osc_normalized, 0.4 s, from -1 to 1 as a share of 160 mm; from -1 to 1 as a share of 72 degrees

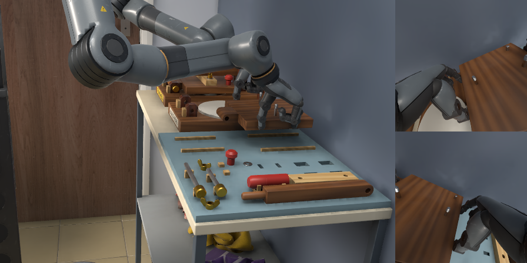R 544 -299 893, 4 19 -98, 94 -35 -3, 45, tips 12 6 123, 28 90 125, 6 44 73, -13 40 65. L 582 -104 894, -3 -18 -98, -100 1 3, 45, tips 11 -5 123, 27 -89 125, 6 -44 73, -13 -41 65. Base. Camera -91 -1167 1246, 41 85 -34, 91 -41 6

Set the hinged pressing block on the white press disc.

[-0.263, 0.360, 0.038, 0.019, -0.002, -0.002, 0.07, 0.000, 0.000, 0.000, 0.002, -0.008, -0.002, 0.000, 0.000, 0.000, 0.000, 0.000, 0.000, -0.263, 0.363, 0.060, 0.019, -0.001, -0.001, 0.04, 0.000, 0.000, 0.000, 0.000, 0.000, 0.000, 0.000, 0.000, 0.000, 0.000, 0.000, 0.000, 0.000, 0.000, 0.000]
